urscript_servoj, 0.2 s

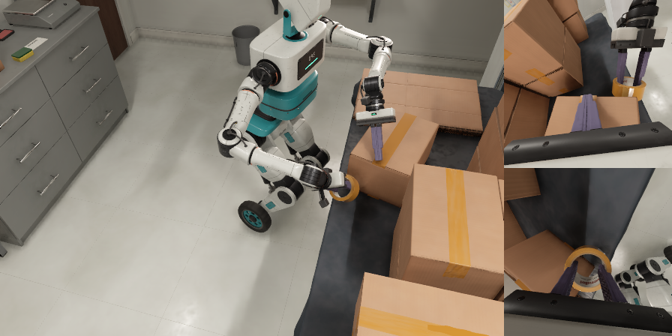R joints 59 75 -65 87 -56 68 65, 484 -330 71, 19 66 -73, -86 -25 -45, 49. L joints 92 -5 -85 71 -112 54 2, 563 -236 193, 45 -57 -69, -89 -29 -34, 0. Torso joints 248. Base. Camera 861 -1326 1248, -44 54 -71, 81 58 -6
servoj([1.0366, 1.3056, -1.1360, 1.5163, -0.9838, 1.1891, 1.1425]) # right
rq_move(157) # right
servoj([1.5994, -0.0872, -1.4771, 1.2378, -1.9491, 0.9433, 0.0410]) # left
rq_move(255) # left
set_torso([0.248])
set_base([0.000, 0.000, 0.0000])

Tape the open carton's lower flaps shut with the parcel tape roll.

servoj([1.1343, 1.2354, -1.1324, 1.4294, -1.0915, 1.3415, 1.1257]) # right
rq_move(95) # right
servoj([1.6308, -0.0918, -1.4547, 1.2177, -1.9039, 0.9877, 0.0177]) # left
rq_move(175) # left
